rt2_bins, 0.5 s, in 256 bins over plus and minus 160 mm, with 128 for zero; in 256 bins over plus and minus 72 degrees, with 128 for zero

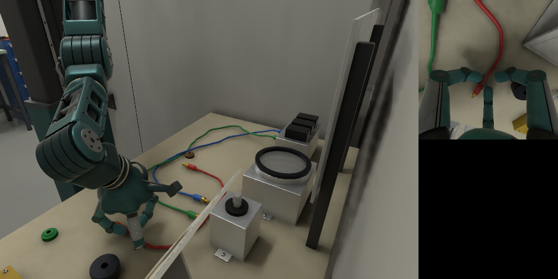R 382 -314 16, -2 0 -100, -15 -99 0, 26, tips 0 -21 137, 18 11 137, -18 11 137. Base. Camera 669 -585 429, -35 80 -48, 92 40 -1

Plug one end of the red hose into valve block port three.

0 125 129 119 128 128 129 209 128 128 128 128 128 128 128 128 128 128 128 128
